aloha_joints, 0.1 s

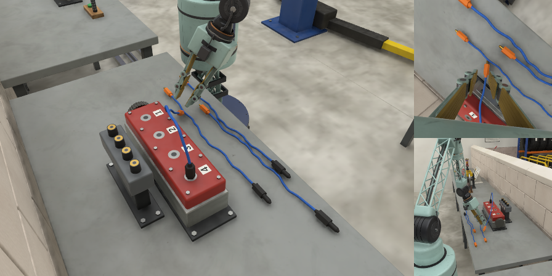R joints 27 41 128 -75 29 -76, 502 -414 95, -17 -43 -89, 82 43 -37, 36. Torso joints 155. Camera 1327 -846 798, -61 38 -70, 53 85 0
[0.469, 0.708, 2.239, -1.311, 0.498, -1.320, 0.21, 0.155]

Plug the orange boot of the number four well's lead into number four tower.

[0.486, 0.702, 2.231, -1.251, 0.474, -1.243, 0.21, 0.155]
